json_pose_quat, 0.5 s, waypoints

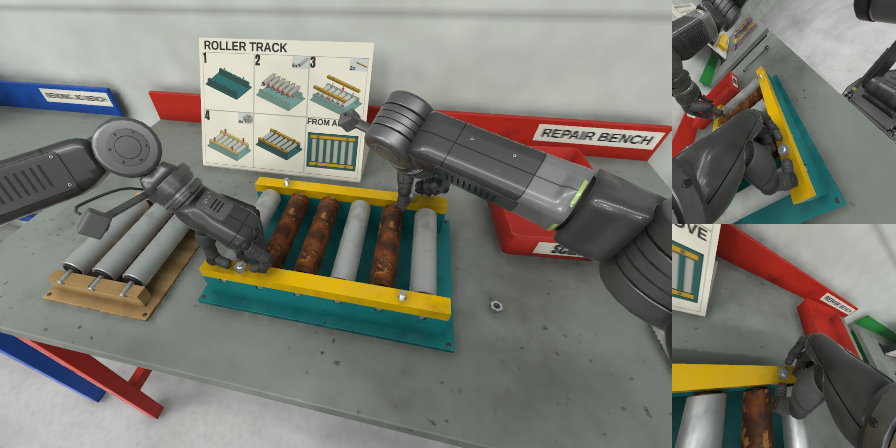R 632 -21 67, 0 0 -100, 86 -51 0, 17, tips 17 25 106, 17 70 107, 6 43 74, -10 40 66, -21 39 60. L 421 235 67, 0 -1 -100, 2 100 -1, 17, tips 17 -25 106, 17 -70 107, 6 -44 74, -10 -40 66, -21 -39 60. Base. Camera 161 20 461, 69 16 -71, 20 -98 -3
{"right": {"position": [0.632, -0.021, 0.067], "rotation": [0.000, 0.870, 0.493, -0.001], "gripper": 0.017, "thumb": [0.017, 0.025, 0.106], "index": [0.017, 0.070, 0.107], "middle": [0.006, 0.043, 0.074], "ring": [-0.010, 0.040, 0.066], "little": [-0.021, 0.039, 0.060]}, "left": {"position": [0.421, 0.235, 0.067], "rotation": [0.001, -0.010, -1.000, 0.003], "gripper": 0.017, "thumb": [0.017, -0.025, 0.106], "index": [0.017, -0.070, 0.107], "middle": [0.006, -0.044, 0.074], "ring": [-0.010, -0.040, 0.066], "little": [-0.021, -0.039, 0.060]}, "base": [0.000, 0.000, 0.000]}

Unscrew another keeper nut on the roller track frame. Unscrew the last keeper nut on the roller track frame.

{"right": {"position": [0.632, -0.021, 0.068], "rotation": [0.000, 0.870, 0.493, -0.002], "gripper": 0.010, "thumb": [0.018, 0.030, 0.106], "index": [0.017, 0.064, 0.107], "little": [-0.021, 0.039, 0.059]}, "left": {"position": [0.421, 0.236, 0.067], "rotation": [0.001, -0.008, -1.000, 0.002], "gripper": 0.009, "thumb": [0.017, -0.030, 0.106], "index": [0.017, -0.063, 0.107], "middle": [0.006, -0.044, 0.073], "little": [-0.021, -0.040, 0.059]}}
